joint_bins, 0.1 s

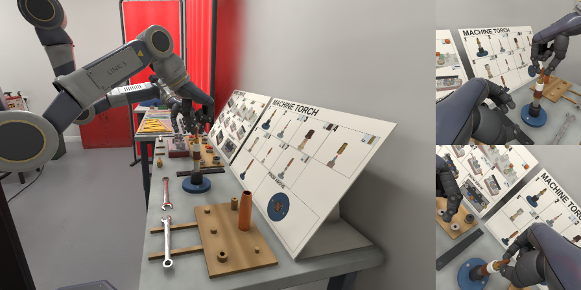R joints 4 28 -33 98 7 -85 15, 511 -37 183, -1 1 -100, 96 30 0, 0, tips 13 37 124, 16 57 125, 6 45 72, -10 41 65, -21 40 58. L joints 16 13 0 88 59 -83 -27, 479 111 151, -12 -66 -74, -90 39 -20, 25, tips 15 -27 124, 23 -67 126, 6 -67 126, -10 -40 66, -21 -40 59. Torso joints 754. Base. Camera 432 -605 328, 23 92 -32, 97 -23 4

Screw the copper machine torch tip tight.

128 128 128 128 128 128 128 13 127 125 128 127 130 128 128 128 128 128 128 128 128 128 128 128 128 128 128 128 128 128 67 128 128 128 128 128 128 128 128 128 128 128 128 128 128 128 128 128 128 128
